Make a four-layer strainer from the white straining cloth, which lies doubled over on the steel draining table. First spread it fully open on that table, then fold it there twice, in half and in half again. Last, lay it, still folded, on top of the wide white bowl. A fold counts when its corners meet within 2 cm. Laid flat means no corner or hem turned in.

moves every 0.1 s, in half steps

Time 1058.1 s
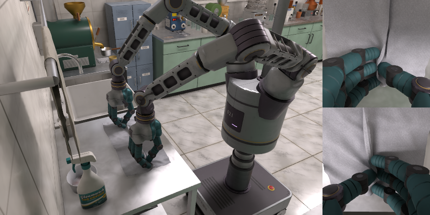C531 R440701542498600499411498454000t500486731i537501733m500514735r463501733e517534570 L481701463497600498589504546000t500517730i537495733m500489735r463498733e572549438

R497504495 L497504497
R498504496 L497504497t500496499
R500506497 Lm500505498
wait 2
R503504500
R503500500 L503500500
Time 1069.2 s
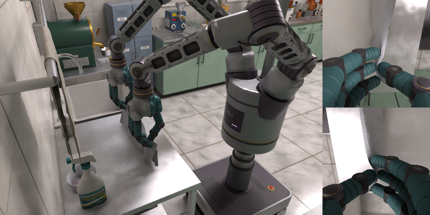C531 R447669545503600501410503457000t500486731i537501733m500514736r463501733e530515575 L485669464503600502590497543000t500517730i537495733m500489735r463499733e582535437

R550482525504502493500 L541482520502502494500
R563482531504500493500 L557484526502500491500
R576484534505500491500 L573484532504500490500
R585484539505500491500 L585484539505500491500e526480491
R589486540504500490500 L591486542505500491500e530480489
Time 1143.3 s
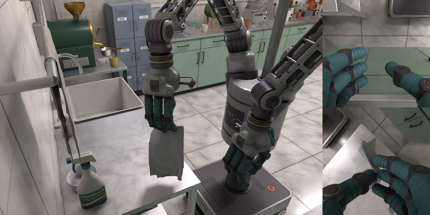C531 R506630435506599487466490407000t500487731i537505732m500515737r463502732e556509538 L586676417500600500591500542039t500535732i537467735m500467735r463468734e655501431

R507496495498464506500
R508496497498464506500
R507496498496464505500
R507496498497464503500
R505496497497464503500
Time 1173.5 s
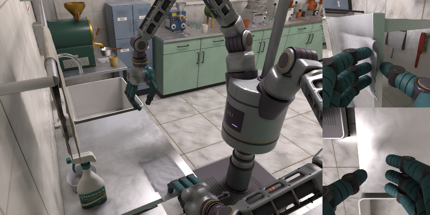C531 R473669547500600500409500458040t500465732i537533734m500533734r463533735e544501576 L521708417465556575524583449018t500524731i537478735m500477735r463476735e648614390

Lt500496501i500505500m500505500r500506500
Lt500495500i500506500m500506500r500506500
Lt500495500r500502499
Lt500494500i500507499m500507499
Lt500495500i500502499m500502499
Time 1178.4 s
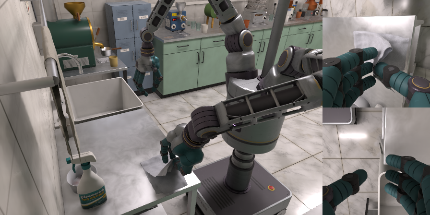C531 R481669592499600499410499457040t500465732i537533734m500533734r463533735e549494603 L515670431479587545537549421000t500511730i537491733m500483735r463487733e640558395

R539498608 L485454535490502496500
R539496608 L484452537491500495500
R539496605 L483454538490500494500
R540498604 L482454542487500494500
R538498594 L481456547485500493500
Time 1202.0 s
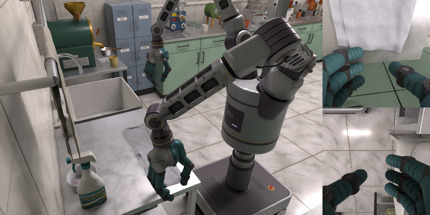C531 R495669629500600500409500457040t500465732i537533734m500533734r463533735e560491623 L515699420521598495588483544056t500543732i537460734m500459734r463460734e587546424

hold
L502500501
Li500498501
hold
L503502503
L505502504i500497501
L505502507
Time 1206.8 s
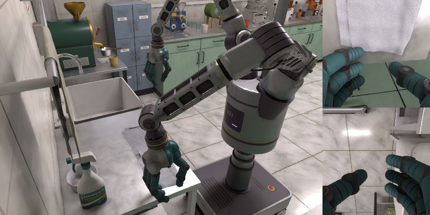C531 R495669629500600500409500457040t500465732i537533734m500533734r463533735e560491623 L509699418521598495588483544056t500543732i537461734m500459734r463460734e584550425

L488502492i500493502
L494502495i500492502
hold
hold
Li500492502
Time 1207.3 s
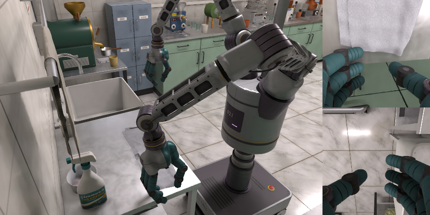C531 R495669629500600500409500457040t500465732i537533734m500533734r463533735e560491623 L508699417521598495588483544056t500543732i537460735m500459734r463460734e583551425

hold
L503496500
L503490500e497510497
L503486500i500493501e497508497
L504484498i500497500
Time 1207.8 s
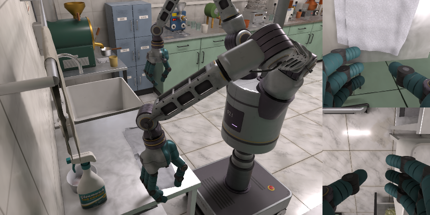C531 R495669629500600500409500458040t500465732i537533734m500533734r463533735e560491623 L508697417522598495588483544056t500543732i537453736m500459734r463460734e584551425

L506480500i500503499
L508478499i500506499
L515476497i500506499
L522476493i500504499
L529474491
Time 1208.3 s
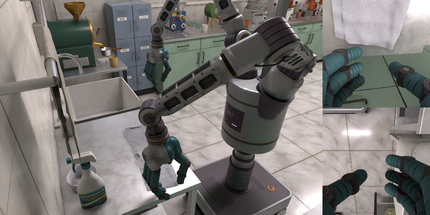C531 R495669629500600500409500457040t500465732i537533734m500533734r463533735e560491623 L511692416521598494588483544056t500543732i537458735m500459734r463460734e587546424

L531474492
L522482496
hold
hold
hold
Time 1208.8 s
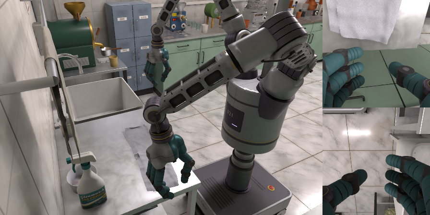C531 R495669629500600500409500458040t500465732i537533734m500533734r463533735e560491623 L514689415522598495588483544056t500543732i537459735m500459734r463460734e590542424

hold
hold
hold
hold
hold
R486496456t500505500i500495500m500495500r500495500 L486492509502504507500t500494500i500505500m500505500r500505500
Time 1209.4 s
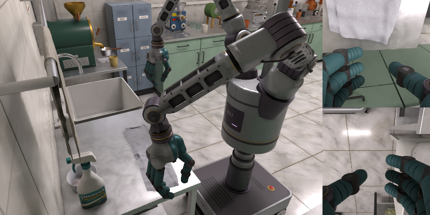C531 R495669629500600500409500457040t500465732i537533734m500533734r463533735e560491623 L514689415522597495588483544056t500543732i537459735m500459734r463460734e590543424

R467496413t500511500i500489500m500489500r500489500 L469488521505506512500t500489500i500511500m500511500r500511500
R458496390t500511500i500489500m500489500r500489500e460510431 L459488523504506514500t500488500i500512500m500512500r500511500
R460498391t500502500i500499500m500499500r500499500 L460492521504506514500t500488500i500512500m500512500r500512500
R461498395t500501500i500499500m500499500r500499500 L463492521504506514500t500489500i500511500m500511500r500511500
R464496398t500501500r500499500 L468490522504506514500t500497499i500501500m500501500r500501500
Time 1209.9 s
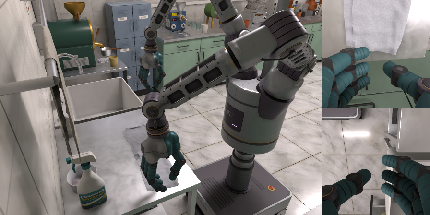C531 R485669603501600501409501458024t500473732i537525734m500525734r463525735e552493608 L504688421511599497592491539026t500528732i537474735m500474735r463475734e591541424

R466496399t500505498i500496499m500496499r500496499 L469490521504506514500t500499500i500501500m500501500r500501500
R463496399t500502500i500498500m500498500r500498500 L470494519504504511500t500499500i500501500m500501500r500501500
R465498400t500501500r500499500 L474496517502502510500t500495499i500504499m500504499r500504499
R465498400t500503499i500499499m500499499r500498499 L476498519502502507500t500498500i500502500m500502500r500502500e495514496
R466496405t500499500i500500501m500501500r500499500 L480496517502502507500i500501500
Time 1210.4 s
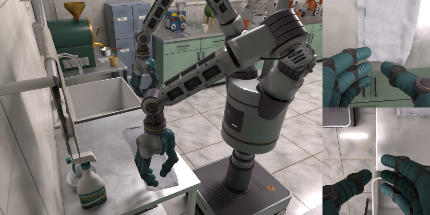C531 R475669577501600501409501458018t500476731i537522734m500522734r463521734e546497593 L496687426502600499594498535019t500524731i537477734m500477734r463477734e591541424

R466496405t500503500i500498500m500498500r500498500 L483496517502502504500t500496499i500502500m500502500r500502500
R466502405t500505498i500497499m500497499r500497499 L486498517t500500501i500501500m500500501r500499500
R468510406t500508497i500496498m500496499r500496498 L487500515t500496499i500502500m500502500r500502500
R468520409t500498500i500500501m500501500r500501500 L488504514t500501500
R469528407t500499501i500500501m500501501r500500501 L488504514t500498499m500502499
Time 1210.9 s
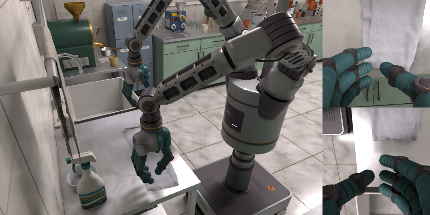C531 R465672551501600501409502458010t500481729i537519733m500519733r463518733e539505577 L491688430500600500594500534016t500522731i537479734m500478735r463479734e588543425

R470538410t500502500i500498500m500499500r500499500 L488508514t500501501m500501500
R470544410t500506498i500496498m500497499r500497499 L490510512
R470552413t500497502i500501500m500500501r500502501 L492512512
R471556414 L494514510
R473560415m500502501 L496514510
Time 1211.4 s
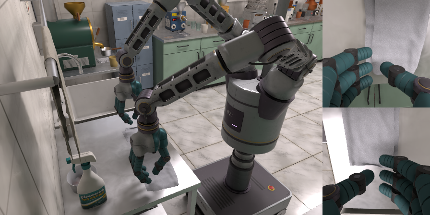C531 R457685527502600501410502457012t500480731i537519734m500520734r463519734e530520560 L489691433501600500594499534016t500523732i537479734m500479735r463479734e585546427

R473558421 L498514509
R485536450 L498506506
L500500503
hold
R502494507
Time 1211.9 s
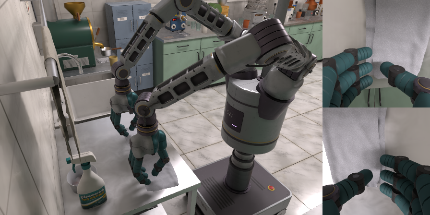C531 R453693516501600501410501457015t500477732i537520734m500521734r463520735e526529552 L488694434500600500594500534016t500523732i537479734m500479735r463479734e583547427

hold
hold
L499498502
R499498507 L497498503
hold
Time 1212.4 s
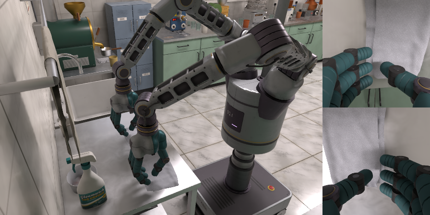C531 R453693516500600500410500457015t500477732i537520734m500521734r463520735e526529553 L488694434500600500594500534016t500523732i537479734m500479735r463479734e583547427

hold
R502498501
hold
L502498501
R503508503 L503508503
R505520504501500498500 L505518504501500498500
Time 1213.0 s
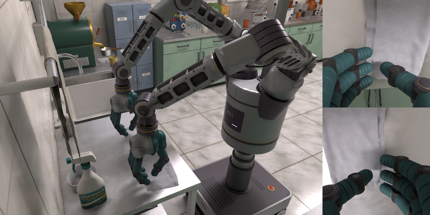C531 R453694517500600500410500457015t500477732i537520734m500521734r463520735e526529553 L487695434500600500594500534016t500523732i537479734m500479735r463479734e583548427

R505526504 L504524501
R502520501 L503520500
R503516500 L503516503
R503512500 L503512503
R502510501 L503510503
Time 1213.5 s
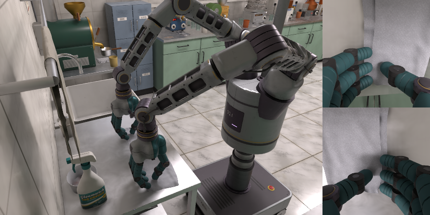C531 R453700517501600501410501457015t500477732i537520734m500521734r463520735e524534552 L488701435501600501594499534016t500523732i537479734m500479735r463479734e581551427

R500508503 L502508501
R502506501
Rt500499500
hold
Rr500501500 L502506501t500501500
Ri500501501
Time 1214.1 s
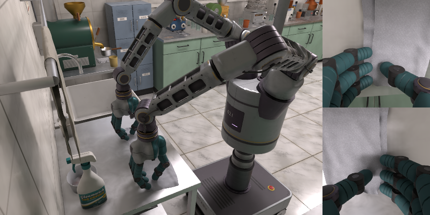C531 R453701517501600501410501457015t500477731i537520734m500520734r463520734e523534551 L488701435501600501594498534015t500523732i537479734m500480734r463479734e581552427

R503506503497500503500t500499501m500501501 L502506501499500502500
R503506503498500506500t500496501i500504501m500504501r500504501 L502506501497500503500t500504500i500497500m500497500r500497500
R505506504498500506500i500505501r500505501 L503506503t500504501i500496501m500496501
R506508505t500495501m500504500r500503500 L506506502t500505501i500495501m500495500r500496500
R507508504t500492501i500506500m500506500r500503500 L507506504t500507502i500494501m500493501r500496501e502514491
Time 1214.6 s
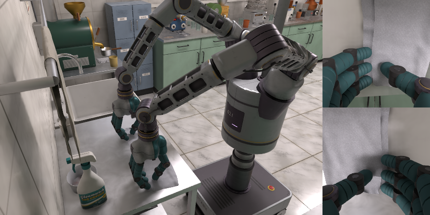C531 R453701517498600499410498457018t500477731i537523735m500523735r463523735e524532552 L488701435500600500594500534018t500524731i537478734m500478734r463477734e581551427

R509506505500500500500m500505500 L510506504t500508502i500494501e502512491
R510506506t500487502i500509500m500508500r500506500 L510506504t500512502i500491501m500491500r500496500e498510496
R510506506t500488503m500505501r500505500 L510506504t500511502i500493501m500494500r500497500e497508500
R510506506t500484502i500509500m500507500r500509500 L510506504t500515502i500490501m500491500r500493500
R510506506t500486502m500502500r500506500 L510506504m500497500
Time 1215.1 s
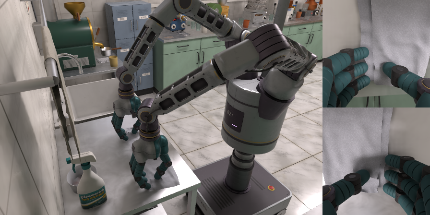C531 R455701518498600499410498457034t500469731i537532735m500531735r463530734e525532552 L489701435500600500594500534033t500530731i537471734m500468734r463472734e582551426

R510506506t500484502i500502500m500502500 L510506504500500500500t500516502i500488501m500498500r500492500
R509508505500500500500t500485502i500501500m500502500r500503500 L510506504t500514502i500490501r500495500
R509508505t500487502m500503500r500503500 L510506504t500515501i500489500m500498500r500496500
R509508505t500487502i500503500m500505500r500505500 L510508504t500514501i500491500m500496500r500497500
R510508506 L510508504t500512501i500499500m500496500r500497500
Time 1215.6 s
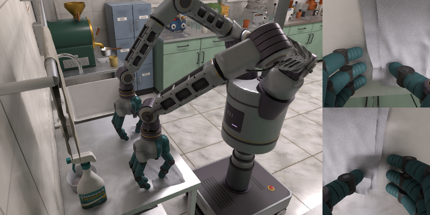C531 R456701518500600500410499457052t500456732i537536734m500536735r463536734e525531553 L491701436500600500594500534051t500544731i537458734m500465734r463464734e583550426

R509506508t500492502r500502500 L510506504t500508502
Rt500495502 L509506502t500505502i500503500
R505508504t500497502 Lt500502502i500504500
Rt500499501 Lt500500501i500503500
Rt500500501 Lt500499501
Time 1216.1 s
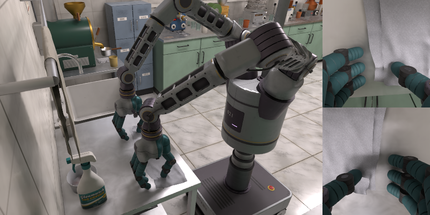C531 R457701519500600500410500457057t500453732i537538734m500538735r463538735e525531553 L492701436501600500594499534058t500548732i537461735m500462734r463462735e583550426

Rt500501501 Lt500498501
R503506503t500501500i500498500m500497500r500498500 Lt500499500i500502500m500502500r500502500
R503500503t500508500i500492500m500492500r500492500 L503498500t500492500i500508500m500508500r500508500
R502490501t500513500i500488500m500487500r500488500e504496493 L503490500t500487499i500512500m500512500r500512500
R502486501t500513500i500488500m500487500r500488500 L503486500t500487500i500512500m500512500r500512500
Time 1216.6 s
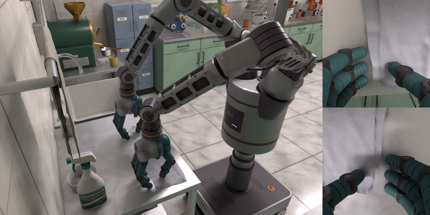C531 R457700519500600500410499457039t500462732i537529735m500529735r463529735e526530552 L492701436501600500594499534040t500539732i537470735m500471735r463471735e584549426

R503486503499500502500t500513500i500489500m500494500r500489500 L503486503t500487500i500512500m500511500r500511500
R506490505t500513500i500495500m500494500r500495500 L505490504500498500500t500488500i500505500m500505500r500505500
R507492504501498498500t500506500i500496500r500496500 L505492504t500493500i500505500m500504500r500504500
R509494505t500506500i500498500r500498500 L507494504501496498500t500497499
R510496504503498497500t500503498i500497499m500498499r500497499 L510496504501496498500t500498500
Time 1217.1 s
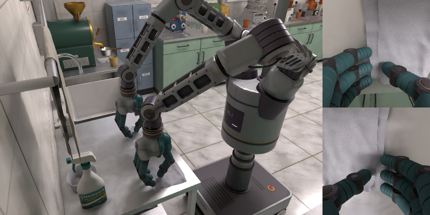C531 R459699520500600500410500457018t500475732i537521735m500521735r463521735e527528553 L493699437501600501593499536020t500527732i537479735m500479735r463479735e584547426

R510496506501498496500t500503500i500499500m500499500r500499500 L513496503501496496500t500498500
R513496506501496496500t500502500 L513494503501496496500t500494498i500502499m500502499r500502499
R513496509501496496500 L513496506501494496500t500497500i500501500m500501500r500501500
R513496506503498497500 L513496506503494497500t500497499i500502499m500502499r500502499
R510496506503498497500 L510496506503496497500t500500501i500499500m500500501r500499500
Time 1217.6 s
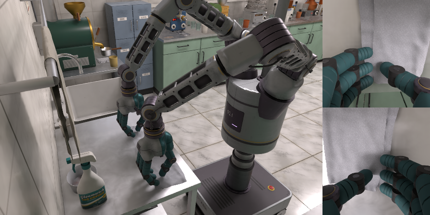C531 R461698521503600502411504454015t500477732i537521735m500520735r463521735e527528553 L496699437504600502591495541014t500523731i537481734m500480734r463481734e585547426

R512498505503498497500 L510496504501496498500i500499500r500499500
R509498505500498497500
R507498504500498497500 L506496502500498497500
R503498503 L503498503
R502502501 L503502503
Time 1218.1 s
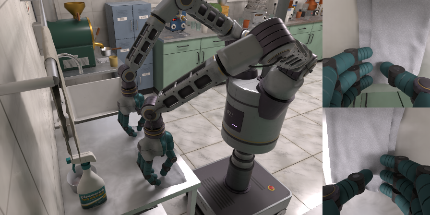C531 R463698521505600502412506453015t500477732i537521735m500520735r463521735e526528553 L498699438506600502590494542015t500523732i537480734m500480735r463480734e585547426

R500506503 L502506501
R500510503 L502510501m500500499
R502512501 L502512501
R502512501 L502514501
R503510503
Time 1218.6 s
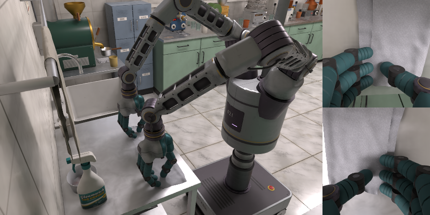C531 R463701521505600502412505453013t500477732i537519734m500519734r463520734e525530553 L497701438505600502590494542013t500523732i537481733m500481733r463481734e583548426

L503508503i500499501m500498501r500499501
Rm500502501 L503508503500500500500
Ri500502501m500503501 Li500498502m500497502
hold
R505500504i500503502m500504502r500502501 L503500503r500498502
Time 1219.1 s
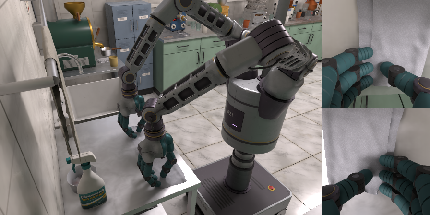C531 R463701521505600502412505453013t500477732i537519734m500519734r463519734e525530553 L497701438505600502590495542014t500523732i537481734m500481734r463481734e584548426

R505490504 L503492503i500497502m500496502
R503488503m500504502 L503488503
R502488501501502498500 L502488501
R498490499501506498500i500500499m500500499r500499500 L497490500501498498500i500500499m500501499r500501499
R494494495503512497500i500499499m500498499 L493494499503498497500i500501499
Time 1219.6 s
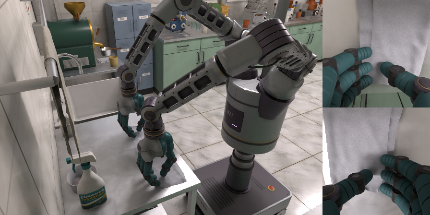C531 R462699521506600503411506456017t500477732i537521735m500522735r463521735e526529553 L497700438506600503590493543016t500523732i537479735m500479735r463479735e584547426

R494498495503512497500 L494496500501498496500
R497500497 L496500502
R499502502500502500500 L499502502
R502506501 L502504501
R502510501 L504510501e495522493
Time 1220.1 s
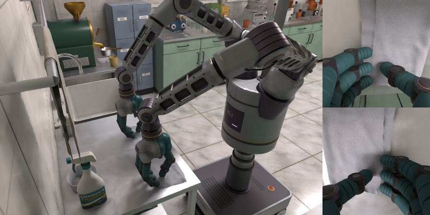C531 R461700520508600503409508460015t500477732i537521735m500520735r463520735e525532551 L496701438508600503590492544015t500523732i537480735m500479735r463480735e582550427

R502512501 L502512501
R503510503r500501500 L504510501
L504510501
Rr500503501 Li500498501r500498501
Ri500502501m500502501
Rt500498499i500504501m500504501r500505501 Lt500502500i500495501m500496501r500495501
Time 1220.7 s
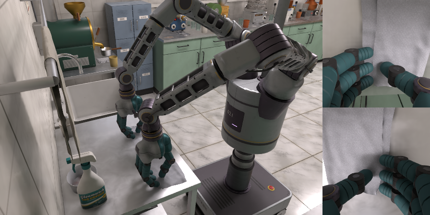C531 R461701520507600503409507460014t500477732i537519734m500519734r463518734e525532551 L496701437506600503590493544014t500523732i537481734m500481734r463481734e583551426

R507508504500500500500t500497500i500506502m500506502r500507502 L507510504500500500500i500494501m500495501r500494501
R509508505499500502500t500498500 L509510505499500502500i500493502m500494502r500493501
R510508506499500502500t500496500i500509502m500509502r500510502 L512508505t500504500i500490502m500491502r500491502
R509508505t500498500 L509510505500500500500t500503500r500492502
R509508505500500500500t500495500i500511501m500511501r500512501 L509510505t500506500i500488502m500490502r500490501
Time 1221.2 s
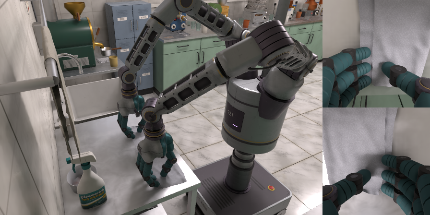C531 R462701521505600502408505460023t500473732i537524734m500525734r463525734e526530552 L497701438504600502590495544023t500527732i537475734m500475734r463475734e584549426

R507508504t500498500i500508501m500508501r500509501 L509510505500500500500t500503500i500491502
R507508504t500494500i500512501m500512501r500513501 L509510505t500505500i500488502m500488502r500488501
R507508504i500511502r500511502 L507510504i500489502m500489502
Rm500509502 L506510502i500490502m500490502
R503508503501500498500 Lr500496501
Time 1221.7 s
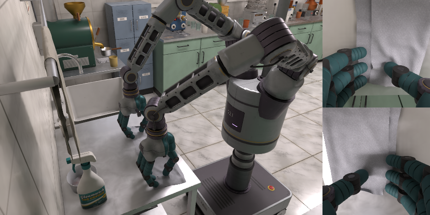C531 R464701521504600501408504460038t500467732i537533734m500534734r463534734e526529552 L498701439503600502590496544036t500532732i537467734m500467734r463465734e585547426

Rt500503500i500502501m500502501r500503501 Lr500498501
Rt500507498i500498500m500498500r500498500 Lt500497499i500498500m500499500r500499500
Rt500510497i500495499m500496499r500496499 Lt500494498i500503499m500503499r500502499
R503510503500500500500t500509497i500495499m500496499r500496499 Lt500490497i500505499m500505499r500504499
R505510504499500502500r500497500 L504510501500500500500r500504500
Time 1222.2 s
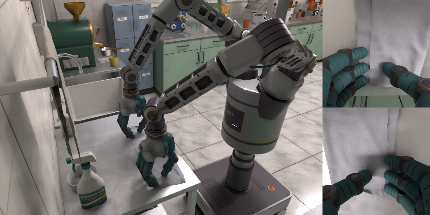C531 R463701521502600501408502460025t500477729i537528733m500530733r463530733e527529552 L498701439503600502590497544027t500526730i537470733m500471733r463468733e585547426

R509508505499500502500t500499500i500500501r500499501 L509508502t500497499i500502500m500501500r500502500
R510506506t500493502i500502501m500502501r500501501 L512508505t500506501i500498501m500498501r500499501
R510506506t500485503i500507502m500506502r500506502 L512508505t500513503i500494502m500493502r500495502
R510506506t500489503i500504502m500503502r500503502 L512508505t500510503i500497502m500496502r500498502
R510508506t500485502i500510502m500508502r500509502 L512508505t500513502i500491502m500490502r500492502
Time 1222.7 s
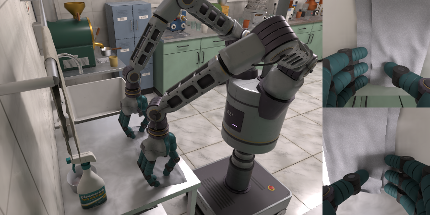C531 R464701522501600500408501460036t500468731i537531734m500532734r463532734e527527553 L499701439502600501590498543035t500533732i537468734m500469734r463467734e586545426

R510508506501498498500t500490501i500506501m500505501r500505501 L510510504t500508501i500495501m500494501r500496501
R510508506t500485501i500512501m500511501r500511501 L510510504500498497500t500513500i500489501m500488501r500491501
R509510505t500491501i500508501m500507501r500507501 L510510504t500507500i500493501m500493501r500495501
R509508505t500487501i500512501m500512501r500512501 L510510504t500512500i500487501m500487501r500489501
R507508504t500488501i500512501m500511501r500511501 L509510502501500498500t500510500i500487501m500488501r500489501
